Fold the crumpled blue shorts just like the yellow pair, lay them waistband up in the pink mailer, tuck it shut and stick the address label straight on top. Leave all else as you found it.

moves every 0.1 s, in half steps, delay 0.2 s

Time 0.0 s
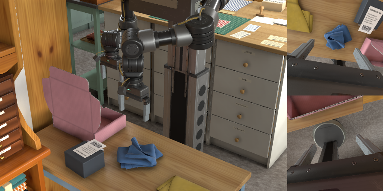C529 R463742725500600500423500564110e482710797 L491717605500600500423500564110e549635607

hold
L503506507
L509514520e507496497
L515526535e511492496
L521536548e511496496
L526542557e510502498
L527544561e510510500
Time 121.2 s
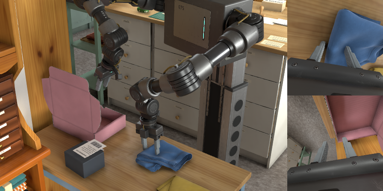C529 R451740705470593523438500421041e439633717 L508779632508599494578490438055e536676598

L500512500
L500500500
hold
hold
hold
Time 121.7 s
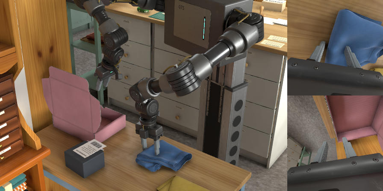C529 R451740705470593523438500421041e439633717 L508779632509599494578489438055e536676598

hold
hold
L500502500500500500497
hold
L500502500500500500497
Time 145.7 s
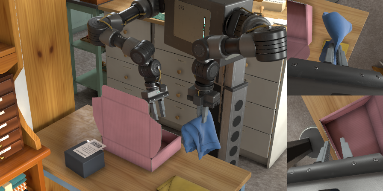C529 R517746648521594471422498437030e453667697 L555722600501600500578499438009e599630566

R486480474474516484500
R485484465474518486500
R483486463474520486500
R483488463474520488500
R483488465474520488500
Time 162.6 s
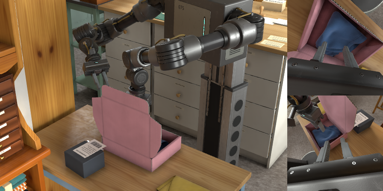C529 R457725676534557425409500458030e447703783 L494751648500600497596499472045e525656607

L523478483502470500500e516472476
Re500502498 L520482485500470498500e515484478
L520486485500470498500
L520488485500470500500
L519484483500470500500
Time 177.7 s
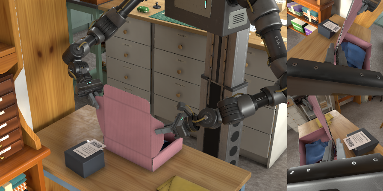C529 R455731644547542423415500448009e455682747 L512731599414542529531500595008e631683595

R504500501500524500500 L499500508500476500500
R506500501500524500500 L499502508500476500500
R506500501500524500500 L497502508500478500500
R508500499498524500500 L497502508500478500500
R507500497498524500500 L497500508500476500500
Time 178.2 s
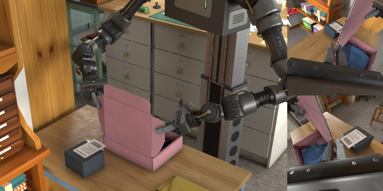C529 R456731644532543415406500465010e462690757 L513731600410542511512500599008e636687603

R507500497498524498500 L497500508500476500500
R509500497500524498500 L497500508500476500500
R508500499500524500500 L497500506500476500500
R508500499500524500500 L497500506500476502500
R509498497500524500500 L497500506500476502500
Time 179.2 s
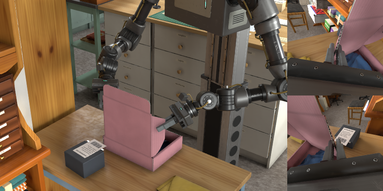C529 R458731645493542410400500508009e483703768 L512731602413542473470500595008e637700626

R509500495500524500500 L495500507500476500500
R507500495500524500500 L495502507500476500500
R507500495500524500500 L495500505500476500500
R507500497500524500500 L495500505500476500500
R507498497500522500500 L495500503500476500500
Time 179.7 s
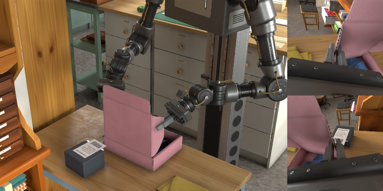C529 R459731645474543413404500528008e496708766 L512731603421542455450500587007e631707643

R507498495500522500500 L495500503500476500500
R507498495500524502500 L495500505498476500500
R507498495500524502500 L495500505498476500500
R500500500500496500500 L502500498500502500500
hold
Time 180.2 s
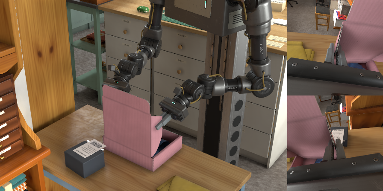C529 R460731644457543421412500548008e510711761 L511731604432542439433500574007e620711661

R496500501
L498500502
hold
R500500500500500500522 L500500502500500500523
R502498498 L498500502
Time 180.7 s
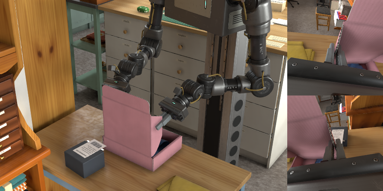C529 R460731644458543420411500546008e509711761 L511731604432542440434500575007e620710660

R504498499 L497500504500502500500
R508500499 L497500508
R510500500 L496500512
R512500498500498500500 L494500513500502500500
R513500496 L494500511
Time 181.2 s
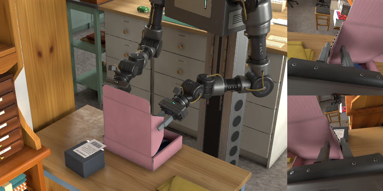C529 R461731644458543420411500546030e510711761 L511731605431542441435500576031e620710660

R513500496 L495500509
R515500496 L495500509500502500500
R515500496500498502500 L494500511
R513500496 L494500511500502498500
R511500496 L494500513
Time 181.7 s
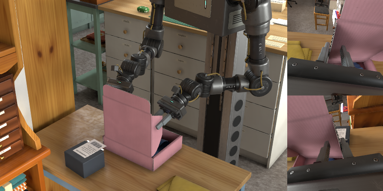C529 R464731643459543419411500545031e512711761 L509731607431542441435500576031e619710662

R513500494 L490500515
R517500493 L488500514
R516500490 L486498514
R514500488 L486500512
R514500488 L484500512
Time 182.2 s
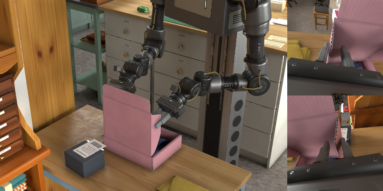C529 R466731643458542419411499546032e514711761 L508731610431542441435500576032e618711664

R510500487 L485500508
R508500489 L487500504
R504500488 L490500502
R504500488 L490500502
R503500492 L491498503
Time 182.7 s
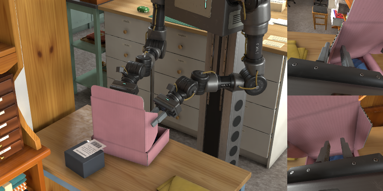C529 R469731640459542419411499545030e515711758 L505731612430543442436500577030e615711665

R503500496 L494498501
hold
R500500498
hold
hold
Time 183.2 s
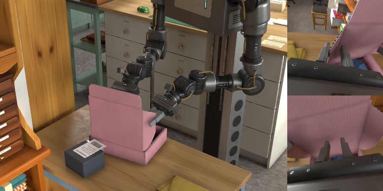C529 R470731638459542419411499545030e516711756 L503731612430543442436500577030e613711666

hold
R506494513 L502498502
R511486524 L503498505
R510482538500498500500 L507496507500502500500
R502482543500496500500 L507496507500504500500
R478486541500490498500 L503498507500506500500
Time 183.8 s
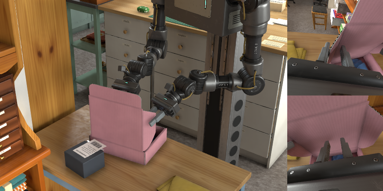C529 R471729641459542419410499545030e517712759 L503731613430543442436500577030e613711666

R452490533500486498500 L501500504500508500500
R439496529500484498500 L497502504502510500500
R439498529500484500500 L497502504502512500500
R441496529500484500500 L500502502502512500500
R445494528502484498500 L502502502500512500500
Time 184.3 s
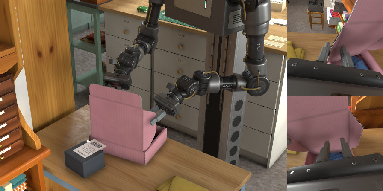C529 R462726651468543415406500535030e504709770 L504730614426543448442499581030e617711663

R448498522502484498500 L502502502500512500500
R454506507500486500500 L500502502500512500500
R467516477500492500500 L498500502502514500500
R479522452 L500500500502516500500
R489520450 L502500498500514500500
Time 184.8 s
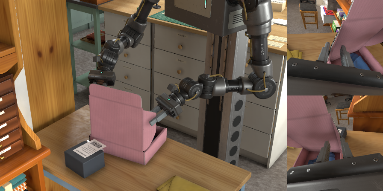C529 R448727655480543412403500523030e485702777 L504731615421543456451499587030e622710655

R493516465 L503502496500510500500
R496508483
hold
hold
R500500502
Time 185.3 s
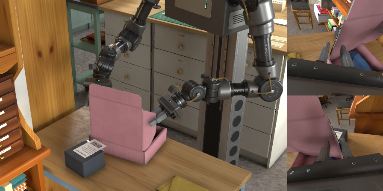C529 R446731646480544412403500522030e483703766 L504731614418543464459498591030e626709647

R500500500500500500470 L500500500500500500470
hold
L500498500
hold
hold
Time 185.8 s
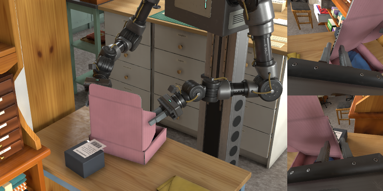C529 R446731646480544412403500522030e483703766 L504731615418543464459499591015e626709647

L500500500
hold
hold
hold
hold
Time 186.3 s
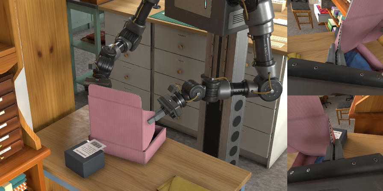C529 R446731646480544412403500522003e483703767 L504731615418544464459499591003e626709647

Re487494504
Re470484510
Re460478512
Re458476512
Re458476510
R502500498500504500500
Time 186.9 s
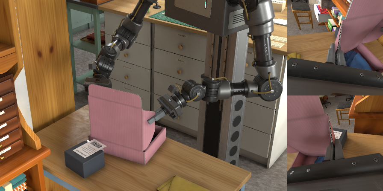C529 R446731646480543412403500523002e478700768 L504731615418544463459499591003e626708647

R502500498500510500500 L500500502500498500500
R505500497500518500500e523514495 L500500502500496500500
R507500497500522500500 L500500502502496500500
R509500497500524500500 L500500502502496500500
R506500499500526500500 L500500502502496500500
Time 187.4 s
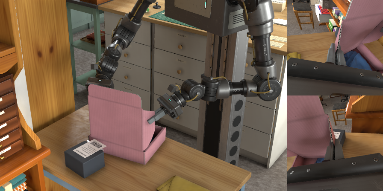C529 R446730646471544415405500532002e476699769 L504731615419544462457499590003e625709648

R506500499500526500500 L500500502500496500500
R507500497500526500500 L500500502500496500500
R505500497500528500500 L500500502500496500500
R505500497500528500500 L498500502502496502500
R505500497500526500500 L498500500502496502500
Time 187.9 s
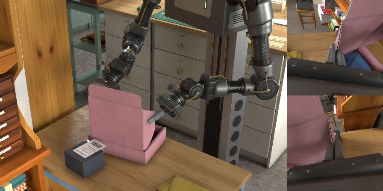C529 R448731645452544424416500554002e488705764 L504731615420544458453499588003e623710652

R505502497500526500500 L500500500500496500500
R504502499500528500500 L500500500500496500500
R504500499500528502500 L500500500500496500500
R503500496500528500500 L500500500502496500500
R503500496500526500500 L500500498502496500500
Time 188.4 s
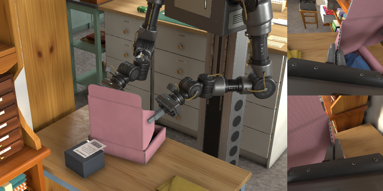C529 R449731644434544439432499573002e501709752 L504731615422544455450499587003e622710656

R503500496500528500500 L500500498500496500500
R503500496500528502500 L500500500500494500500
R503500496500524500500e522488447
R500500498500518500500
R500500500500510500500 L500500500500498500500
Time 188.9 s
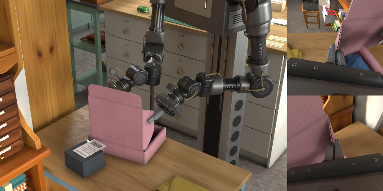C529 R450731643421543456451499587003e512708736 L504731615424544452447499585003e620711659

hold
hold
Le501500492
Le505500470
Le504498446
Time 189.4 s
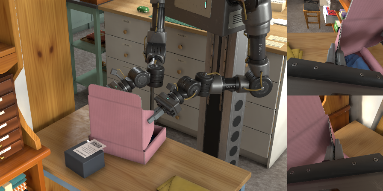C529 R451731643419543460456500590002e514707731 L504731616424544452446499584003e619711660

Le502496434
Le498492431
Le494490430
Le492490436
R502500502502496500500 L501500494500496500500
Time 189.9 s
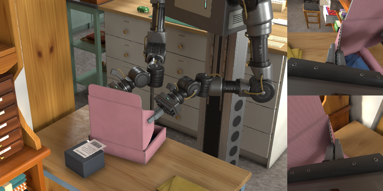C529 R451731643419544461456499590002e514707731 L504731616424544452446499584003e620710646

R507500507502490500500e486508526 L502500488500492500500
R515502510500482500500 L501500480500486500500
R518502513500478500500 L500500476500482500500
R521502511500476500500 L500500472500482500500
R523500510500476502500 L500500472498482500500e473504516
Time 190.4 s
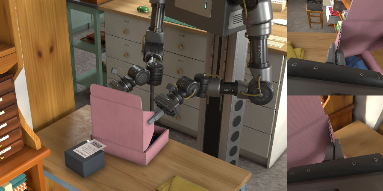C529 R453731644424544453447499585002e512708737 L504731613427544447441499581003e617709639

R525500508500474500500 L501500470498480500500
R525500508500476500500 L500500472500480500500
R523502508500484500500 L498500475500478500500
R523502506 L495500477498474500500
R522502501 L495500477498472500500
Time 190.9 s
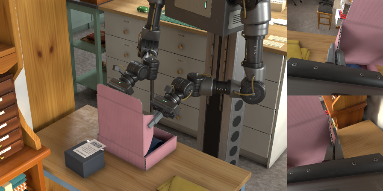C529 R459730647436544437430500572002e506710752 L504731606436544437429500571003e610710644

R524502500500502500500 L497500477500472500500
R526502500500504500500 L497500479500472500500
R526502502500504500500 L495500481500474500500e439498541
R526502502500504500500 L493500481500474498500e437494539
R524500500500504498500 L493500481500474498500
